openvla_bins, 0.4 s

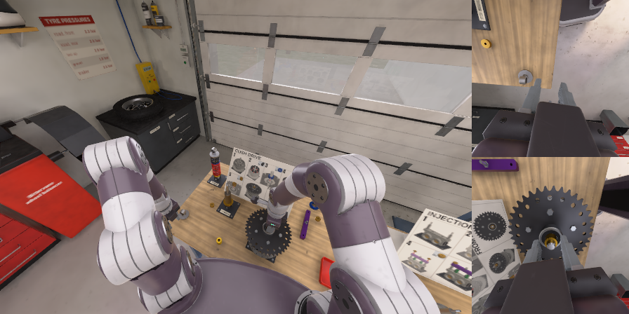R 150 291 677, 0 72 69, -31 66 -68, 40. L -286 293 714, 0 72 69, -53 58 -61, 37. Base. Camera 880, 0 -72 -69

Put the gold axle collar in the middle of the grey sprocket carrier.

132 99 73 128 128 128 110 128 128 128 128 128 128 100 128 128 128
